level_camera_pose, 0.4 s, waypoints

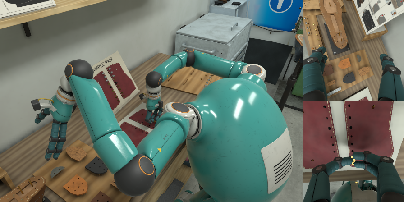R 11 727 844, 0 100 0, 56 0 83, 0, tips 0 -11 129, 12 6 129, -12 8 131. L -319 482 489, -54 82 -18, -55 -19 81, 126, tips 0 75 145, 12 -74 147, -12 -74 147. Base. Camera 1611, 0 58 81, 100 0 0
R503682461500600500556500583000t500500500i500500500m500500500 L420620372446582482445481581126t500500500i500500500m500500500 B500500500

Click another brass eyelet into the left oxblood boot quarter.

R498687448500600500556500583000t500502499m500498499
